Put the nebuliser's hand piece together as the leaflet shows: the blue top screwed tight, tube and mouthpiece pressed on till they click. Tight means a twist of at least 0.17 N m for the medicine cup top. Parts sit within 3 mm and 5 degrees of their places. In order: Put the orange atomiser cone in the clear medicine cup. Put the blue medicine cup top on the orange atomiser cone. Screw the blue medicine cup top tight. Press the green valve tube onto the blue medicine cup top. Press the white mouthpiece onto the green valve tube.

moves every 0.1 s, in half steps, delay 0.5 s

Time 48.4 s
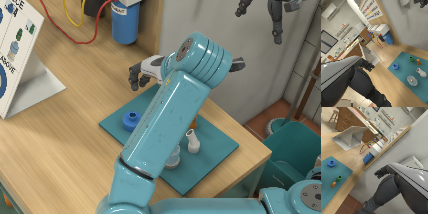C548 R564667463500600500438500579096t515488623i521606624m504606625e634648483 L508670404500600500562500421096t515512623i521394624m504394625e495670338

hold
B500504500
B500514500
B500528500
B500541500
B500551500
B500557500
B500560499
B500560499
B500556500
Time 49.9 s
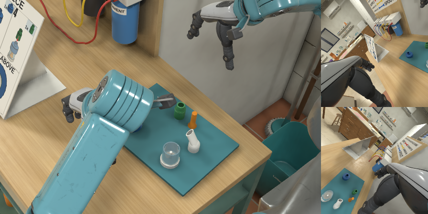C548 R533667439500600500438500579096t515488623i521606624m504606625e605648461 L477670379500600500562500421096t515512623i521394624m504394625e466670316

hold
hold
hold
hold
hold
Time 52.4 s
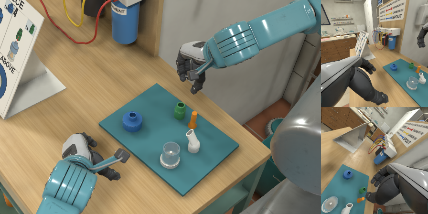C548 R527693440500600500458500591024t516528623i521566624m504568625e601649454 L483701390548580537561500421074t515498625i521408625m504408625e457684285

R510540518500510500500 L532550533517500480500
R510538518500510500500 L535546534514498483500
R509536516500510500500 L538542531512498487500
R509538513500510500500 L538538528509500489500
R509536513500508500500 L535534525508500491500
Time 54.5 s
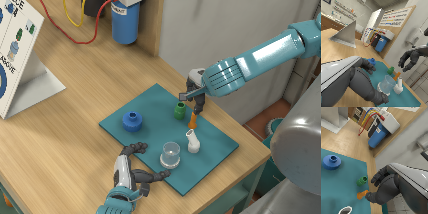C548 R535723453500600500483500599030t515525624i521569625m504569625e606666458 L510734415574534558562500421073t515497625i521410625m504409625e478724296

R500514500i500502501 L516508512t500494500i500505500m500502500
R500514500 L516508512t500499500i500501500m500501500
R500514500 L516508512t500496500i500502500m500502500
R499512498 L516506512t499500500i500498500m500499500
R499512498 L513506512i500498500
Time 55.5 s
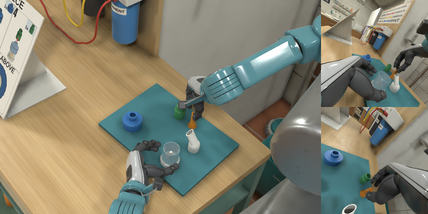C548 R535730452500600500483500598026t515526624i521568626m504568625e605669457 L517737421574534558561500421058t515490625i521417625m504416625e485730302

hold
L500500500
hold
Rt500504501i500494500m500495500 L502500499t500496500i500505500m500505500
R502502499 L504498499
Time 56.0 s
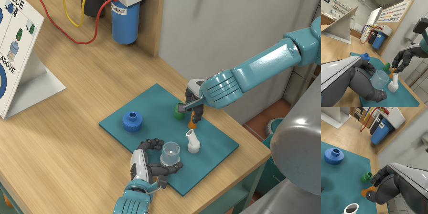C548 R535732452500600500483500598026t515526624i521568626m504568625e605670457 L519738422574534558562500421060t515490625i521416625m504416625e487732304

R503502497t500505500i500494500m500495500 L504498499i500505500m500505500
Rt500506500i500494500m500495500 Lt500496500i500505500m500505500
Rt500505500i500494500m500495500 Lt500496500i500505500m500505500
Rt500505500i500493500m500495500 Lt500496500i500505500m500505500
Rt500505500i500493500m500495500 Lt500496500i500505500m500505500
Rt500501499i500499499m500495500 Lt500495500i500505500m500505500
Rt500504498i500495498m500499499 Lt500500499i500505500m499500500
Rt501509497i499494497 Li500505500
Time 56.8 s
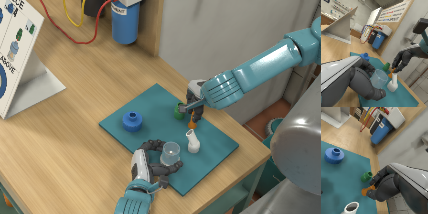C548 R535732452500600500483500598011t515533625i521558626m504560625e605670457 L520738422574534558562500421046t515485625i521424625m504424625e488732304

Rt501511497i499493498m500499499 Lt500496499i500501500m500502499
R500498500t501509498i499495498 Lt500490499i500502499m500504499
R500490500i500494498
R500482500m500497499
R500478500 Lt500493499i500503499
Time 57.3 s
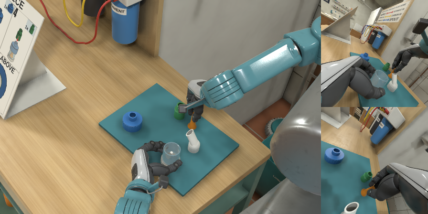C548 R535732452500600500483500598007t515534625i521555626m504557625e605670457 L520738422574534558562500421040t515483625i521430625m504426626e488732304

R498476501m500497498
R498472501
R500468500
R500466500t501509498i499494498
R500466500
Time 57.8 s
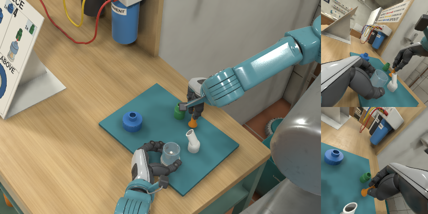C548 R535730452500600500483500599005t515536624i522555626m504557626e605669457 L520738422574534558562500421038t515482624i521430625m504427625e488732304

R499464498t501509497 Lt500492499i500504499
R497464497 Li500504500m500504499
R496466495500496500500
R498474491500492500500m501496498
R494482484502482499500
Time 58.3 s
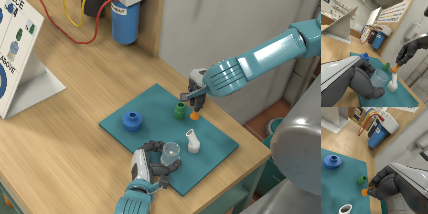C548 R535722452500600500483500598005t515536625i522554626m504557625e606665458 L520738422574534558562500421038t516482624i521430625m504427625e488732304

R490486479500472500500t502509497i499493497
R488492474500468500500
R486498472500466500500
R484502469500464500500
R484502469500464500500
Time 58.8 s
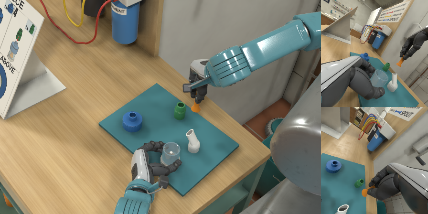C548 R535713450500600500478500598005t515536624i522554626m504557625e606661457 L520738422574534558562500421038t516481624i521430625m504427625e488732304

R484502469498464501500
R485500471498464501500
R486500469500464500500
R486500469500466500500
R486500469500466500500
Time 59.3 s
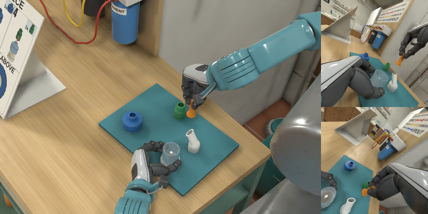C548 R531712442500600501447500585005t515536624i521554625m504557625e608660458 L520738422574534558562500421038t516481624i521430625m504427625e488732304

R486502472500466500500
R486500472500466500500
R485500471497468500500
R485500471497470500500e496496498
R486502475500470500500
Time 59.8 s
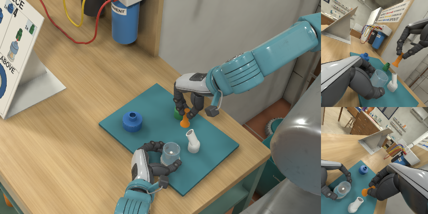C548 R527712434500600501423499564005t515536624i521554625m504557625e608660458 L520738422574534558562500421038t516482624i521430625m504427625e488732304

R487502476500470500500
R490506479500472500500
R493508482498476501500
R492510485498482501500
R494514490500490500500
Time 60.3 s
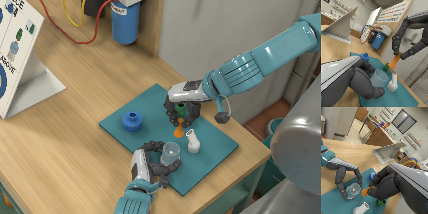C548 R523712427500600500409500542005t515536624i521554625m504557625e608660458 L520738422574534558562500421038t516481624i521430625m504427625e488732304

R496516493
R499518498
R500518500
R500512500
hold
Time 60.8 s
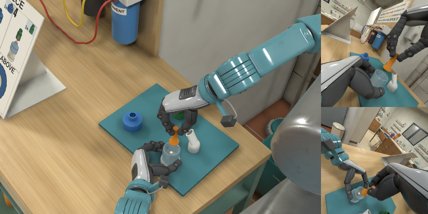C548 R521714422500600500402500521005t515536624i521554625m504557625e607662458 L520738422574534558562500421038t515481624i521430625m504427625e488732304

hold
R500504500
R500506500
R499508498
R499508498
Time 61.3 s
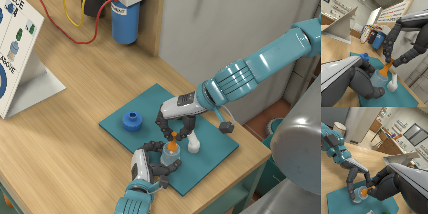C548 R521718422500600500402500521005t515536624i521554625m504557625e606664457 L520738422574534558562500421038t515481624i521430625m504427625e488732304

R499510498
R499510498
R500512500t502510497i499495498
R500512500
R500512500
R500512500
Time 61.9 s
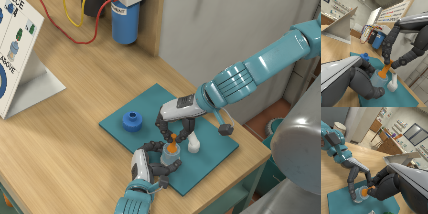C548 R520720421500600500402500521005t515536624i521554625m504557625e606665457 L520738422574534558562500421038t515481624i521430625m504427625e488732304

R500512500
R500512500
R500512500
R500514500
R500512500
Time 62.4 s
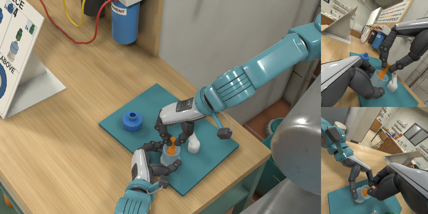C548 R520723421500600500402500521005t515536624i521554625m504557625e605667457 L520738422574534558562500421038t515481624i521430625m504427625e488732304

R500510500
R500508500
R500508500
R500508500
R499508498
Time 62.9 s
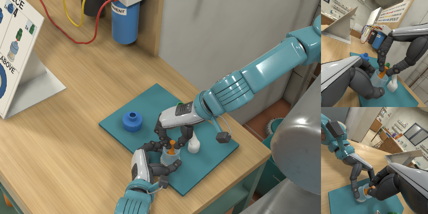C548 R520726421500600500402500521005t515536624i521554625m504557625e605669457 L520738422574534558562500421038t515481624i521430625m504427625e488732304

Lt501492500i499505499
R502502499
hold
Lt501491499m501505499
Lt501490498
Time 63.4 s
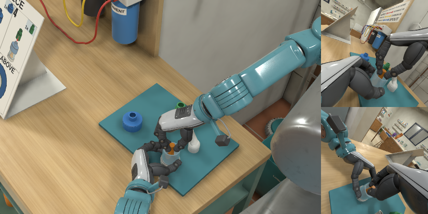C548 R520729421500600500402500521005t515536624i521554625m504557625e605671457 L520738422574534558562500421038t515481624i521430625m504427625e488732304

R500500500t501505499i500497499m500498499
R500498500t500499500i500499500m500499500
Ri500501500m500501500 Li500505499
R500496500t500498500i500502500m500502500
R500494500t500498500i500502500m500502500
R500494500t500497500i500503500m500503500
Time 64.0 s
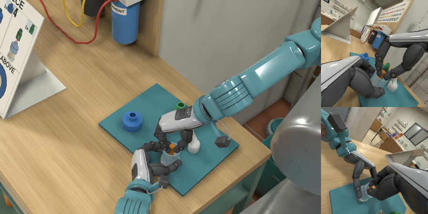C548 R520729421500600500402500521005t515536624i521554625m504557625e605671457 L520738422574534558561500421038t515482625i521430625m504427625e488732304

R498492501t500490500i500511500m500509500
R498486501t500485500i500516500m500514500
R498482501t500483500i500518500m500515500
R500478500t500483500i500518500m500516500
R500476500t500483500i500517500m500518500
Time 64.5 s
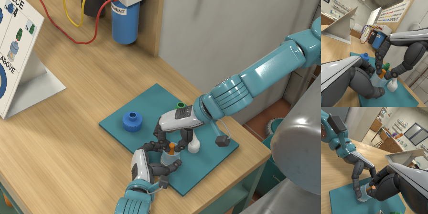C548 R520728421500600500402500521009t515534624i521557626m504560625e605670457 L520738422574534558562500421037t516482625i521430625m505427625e488732304

R500474500i500512499m500513500
R500480500m500507500
hold
hold
R500500500
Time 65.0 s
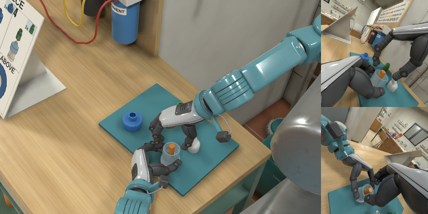C548 R520724421500600500402500521048t515515624i522578626m504578625e605668457 L520738422574534558562500421037t516481624i521430625m505427625e488732304

hold
R498500501
R492500509500502500500
R486500517
R480500523500502500500
R476498527500504500500
R472498529500506500500
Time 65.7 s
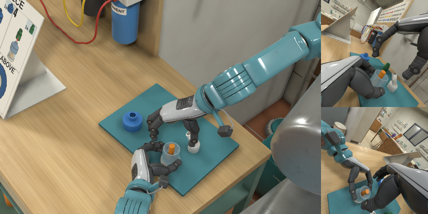C548 R520720421500600500402500521072t515503624i522590625m504590625e605666457 L520738422574534558562500421037t516481624i521430625m505427625e488732304

R471498533
R469498538501504502500e486494496
R468498539501506502500
R466500540500506500500
R465500539500506500500
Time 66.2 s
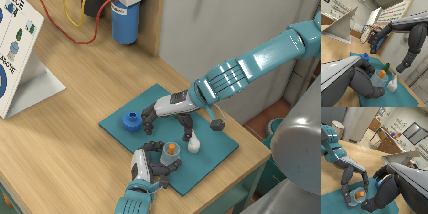C548 R516720426500600500403500523072t515503624i522590625m504590625e604666457 L520738422574534558562500421037t516481624i521430625m505427625e488732304

R463500540500506500500
R462500541501506502500
R465502542501506502500
R468506539501506502500
R475514532500506500500
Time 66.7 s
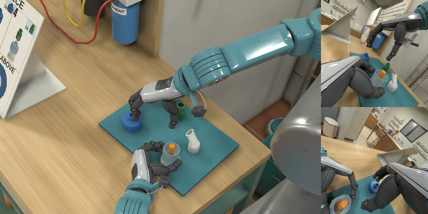C548 R508720435500600500404500527072t515503624i522590625m504590625e600665456 L520738422574534558562500421037t516481624i521430625m505427625e488732304

R480522523
R488528516
R492532507
R497536503
R498538501
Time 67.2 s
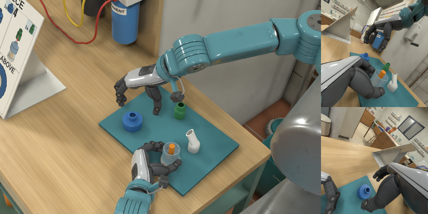C548 R499720446500600501405500533072t515503624i522590625m504590625e593666454 L520738422574534558562500421037t516481624i521430625m505428625e488732304

R500534500
R502528499
hold
R500506500
hold
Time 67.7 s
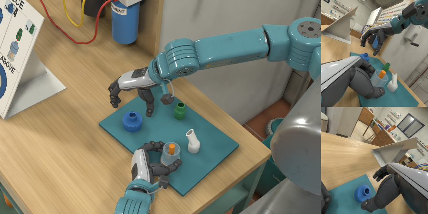C548 R496728450501600500406500534072t515503624i522590625m504590625e590670452 L520738422574534558562500421037t516481624i521430625m505428625e488732304

hold
hold
R500504500t500502500i500497500m500499500
R502510499t500506501i499495501m500498500
R503514500t500502500i500498500m500499500
